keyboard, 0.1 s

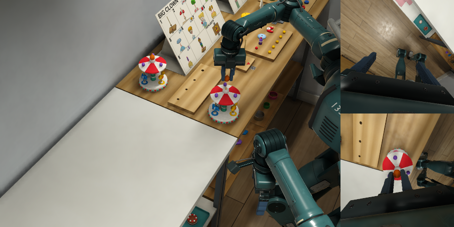R 204 1079 1270, 0 100 1, 100 0 0, 19. L 233 1019 708, 0 100 0, 5 0 100, 110. Base. Camera 1261, -1 71 71, 100 1 0

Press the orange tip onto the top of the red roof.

R> a1 f8 s1 x19
